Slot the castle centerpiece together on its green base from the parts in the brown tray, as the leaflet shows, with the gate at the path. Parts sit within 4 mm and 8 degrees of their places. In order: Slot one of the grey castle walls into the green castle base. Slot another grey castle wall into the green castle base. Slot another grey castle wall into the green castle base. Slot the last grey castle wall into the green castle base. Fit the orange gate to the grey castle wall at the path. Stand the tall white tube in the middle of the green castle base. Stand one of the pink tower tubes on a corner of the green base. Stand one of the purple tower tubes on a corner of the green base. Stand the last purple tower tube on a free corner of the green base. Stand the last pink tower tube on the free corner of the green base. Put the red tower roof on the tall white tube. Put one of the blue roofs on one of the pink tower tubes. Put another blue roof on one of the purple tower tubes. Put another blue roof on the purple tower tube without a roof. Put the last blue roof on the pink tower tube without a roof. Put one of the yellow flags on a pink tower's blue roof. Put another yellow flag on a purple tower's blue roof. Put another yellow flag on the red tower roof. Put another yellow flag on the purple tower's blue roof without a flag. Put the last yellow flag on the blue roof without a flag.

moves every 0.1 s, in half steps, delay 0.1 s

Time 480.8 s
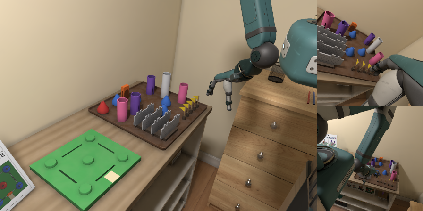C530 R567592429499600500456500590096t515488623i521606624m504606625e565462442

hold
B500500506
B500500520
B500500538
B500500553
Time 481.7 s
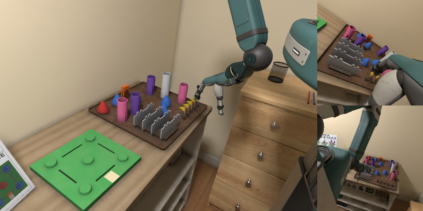C530 R553592416499600500437500578096t515488623i521606624m504606625e548462429

B500500521
R499500502 B506500505
R501500503 B517500499
B527500499
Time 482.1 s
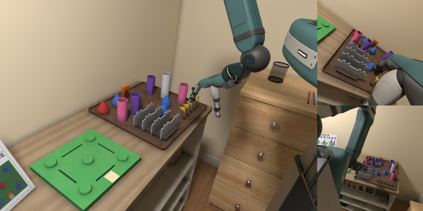C530 R550592414499600500434500575096t515488623i521606624m504606625e545462426

B527500499
B515500500
B504500509
B499500525
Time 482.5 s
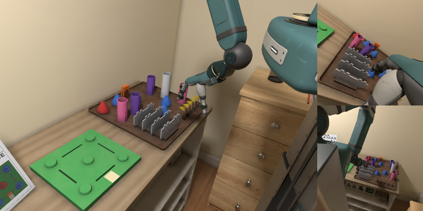C530 R541592417500600500434500575096t515488623i521606624m504606625e536462429

R504498497 B499500544
B500500557
R494502499 B500500563
B500500560
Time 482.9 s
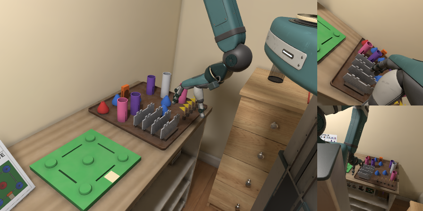C530 R535592408500600500425500566096t515488623i521606624m504606625e529462421

B500500551
B500500535
R497500501 B500500516
R499500502
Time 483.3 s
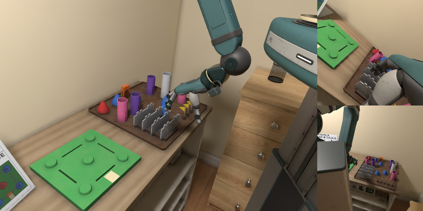C530 R530592398500600499417500556096t515488623i521606624m504606625e521462409

hold
hold
R500500500
hold
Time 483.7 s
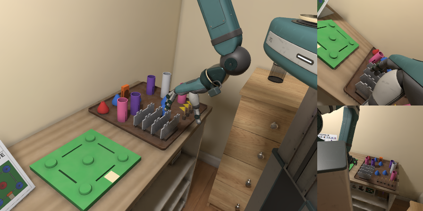C530 R530592398500600499417500556096t515488623i521606624m504606625e521462409

hold
R466492525t500511501i500489501m500488500
R434482551499502497500
R426466562500502496500t500513501i500487500m500488500
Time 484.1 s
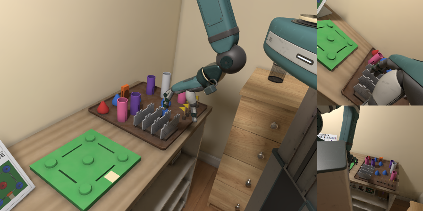C530 R524591404500600499417501556085t515497624i521596626m504597625e524455408

R441452559499502493500t500512500i500489500m500488500
R467426553498502490500t500512500i500488500m500488500
R484404551498502487500t500511500i500488500m500488500
R483396557498500487500t500511500i500488500m500488500
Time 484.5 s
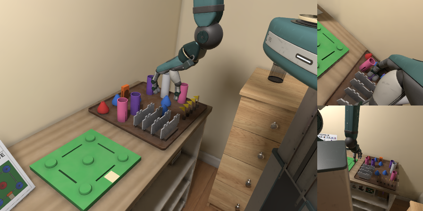C530 R516579414506600498418506557060t515509625i521583625m504584625e531440406

R470400565496500486500t500510500i500488500m500488500
R452410577496498486500t500509500i500495500m500490500
R443420581496498486500t500508500i500494500m500495500
R442432578495496488500t500503499i500496499m500498499
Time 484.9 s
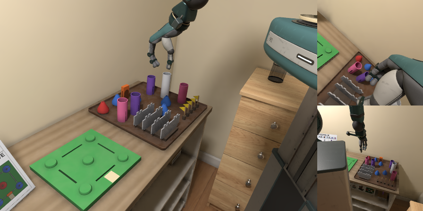C530 R509559428515599496419515557035t515521625i521572626m504570625e547420399

R449440570497496489500t501515496i500486497m500494498
R459452560498498492500t500505499i500496499m500498499
R468464547498498495500t501514497i500492498m500495499
R481480526t499494502i500507502m500502501
